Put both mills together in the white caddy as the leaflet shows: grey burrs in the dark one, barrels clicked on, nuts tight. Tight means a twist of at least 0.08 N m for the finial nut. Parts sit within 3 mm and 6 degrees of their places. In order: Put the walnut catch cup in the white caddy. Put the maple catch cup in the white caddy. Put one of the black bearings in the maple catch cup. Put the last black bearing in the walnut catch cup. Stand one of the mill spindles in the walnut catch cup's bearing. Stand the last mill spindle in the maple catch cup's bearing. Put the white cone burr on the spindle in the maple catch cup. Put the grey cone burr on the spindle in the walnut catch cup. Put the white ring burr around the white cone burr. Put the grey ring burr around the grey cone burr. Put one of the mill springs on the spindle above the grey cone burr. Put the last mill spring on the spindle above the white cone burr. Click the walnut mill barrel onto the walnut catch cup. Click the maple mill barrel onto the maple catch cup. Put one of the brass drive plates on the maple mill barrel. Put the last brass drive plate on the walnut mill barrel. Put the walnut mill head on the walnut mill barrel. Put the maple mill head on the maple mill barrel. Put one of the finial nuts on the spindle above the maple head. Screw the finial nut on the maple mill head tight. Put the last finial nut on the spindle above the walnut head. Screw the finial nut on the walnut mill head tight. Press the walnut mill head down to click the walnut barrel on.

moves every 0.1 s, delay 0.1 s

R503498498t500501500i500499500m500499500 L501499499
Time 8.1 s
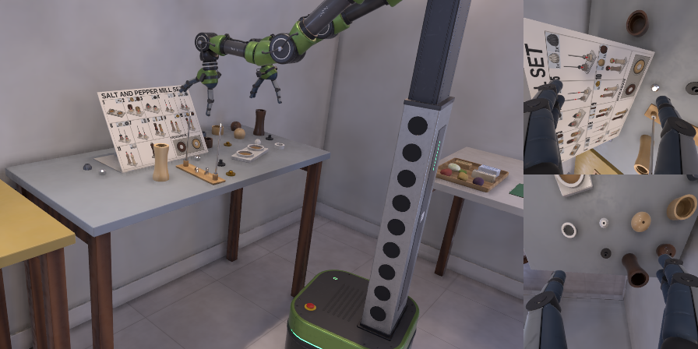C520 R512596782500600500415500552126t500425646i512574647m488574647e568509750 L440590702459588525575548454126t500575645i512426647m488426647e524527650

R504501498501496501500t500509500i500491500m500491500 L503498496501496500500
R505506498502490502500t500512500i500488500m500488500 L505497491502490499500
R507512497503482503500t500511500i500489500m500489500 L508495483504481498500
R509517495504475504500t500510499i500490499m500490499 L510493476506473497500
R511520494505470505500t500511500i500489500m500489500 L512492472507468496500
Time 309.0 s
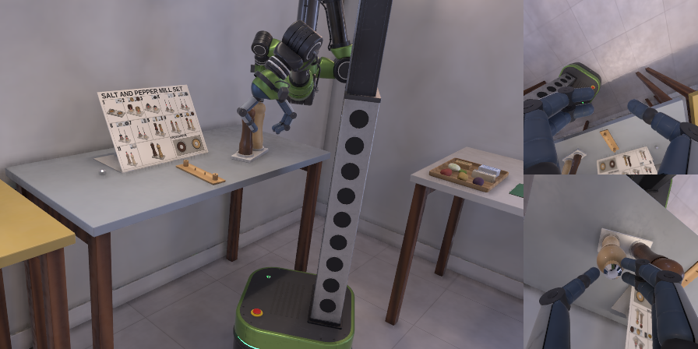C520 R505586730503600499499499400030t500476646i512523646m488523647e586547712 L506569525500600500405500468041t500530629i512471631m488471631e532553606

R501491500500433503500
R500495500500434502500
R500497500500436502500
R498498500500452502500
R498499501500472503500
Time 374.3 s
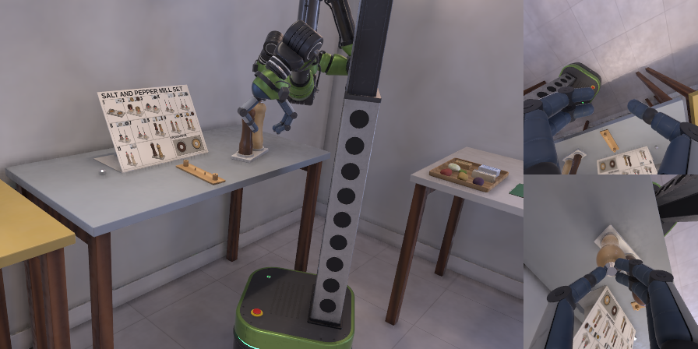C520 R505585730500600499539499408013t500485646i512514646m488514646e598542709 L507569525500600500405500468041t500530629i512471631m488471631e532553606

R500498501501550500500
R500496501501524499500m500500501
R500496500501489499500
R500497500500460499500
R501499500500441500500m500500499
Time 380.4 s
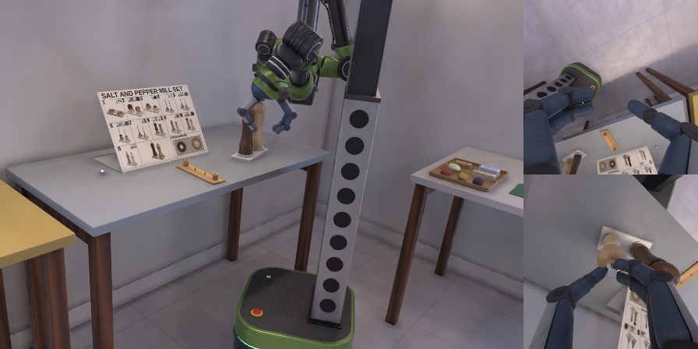C520 R505585730500600500495500400013t500484645i512513646m488515646e589546712 L506569525500600500405500468041t500530629i512471631m488471631e532553606

hold
Ri500501500m500498500
R500501500500501500500
R500501500t500499500i500503500m500500501
R500500500t500489500i500511500m500510500
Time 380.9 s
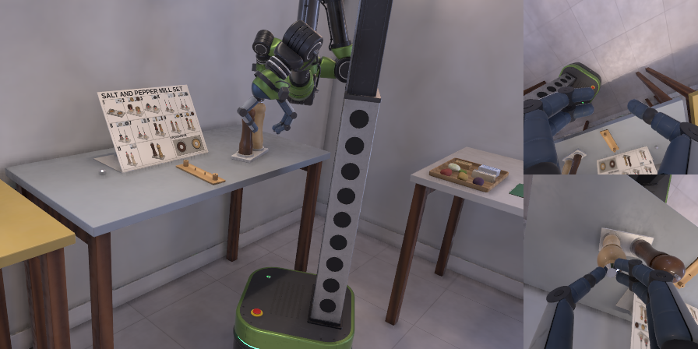C520 R505585731500600500487500401013t500484645i512514646m488514647e587547712 L507569525500600500405500468041t500530629i512471631m488471631e532553606

R501498501t500478500i500519501m500518500
R501496501500488500500t500470499i500524501m500527500
R501496501500471500500t500472499i500528500m500528499
R501497500500457500500t500475500i500528500m500529500
R501499500500451500500m500520499
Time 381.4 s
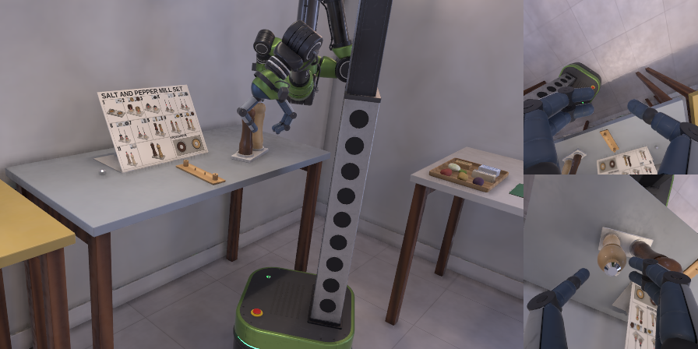C520 R505584731501600500498500400064t500457645i512537647m488538647e589546712 L506569525500600500405500468041t500530629i512471631m488471631e532553606

R501501500500449501500
R501503501500448501500
R500511500500455501500
R499521500500466502500
R499532499500474502500
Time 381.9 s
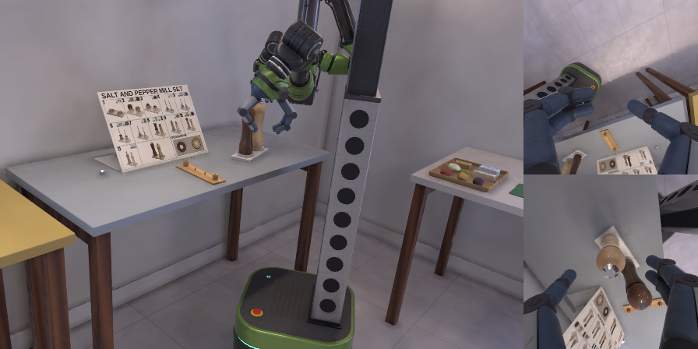C520 R505585731502600500564499423099t500441646i512557647m488557646e601540707 L507569525500600500405500468041t500530629i512471631m488471631e532553606

R500540500500477501500
R500542500500480501500
R500539500500484501500
R500532500
R500526500499495500500
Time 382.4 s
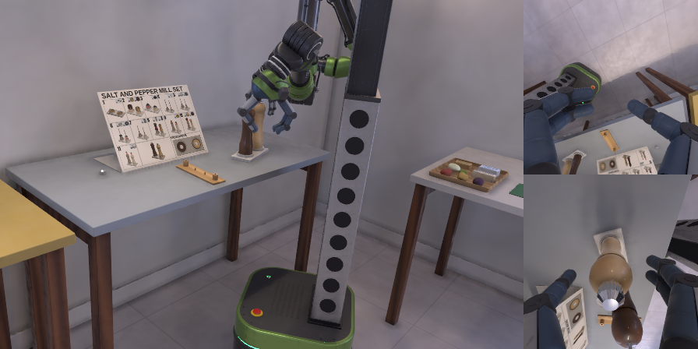C520 R505600730501600501586500448100t500441646i512557647m488558646e603538700 L506569525500600500405500468041t500530629i512471631m488471631e532553606

R500518500
hold
hold
hold
hold
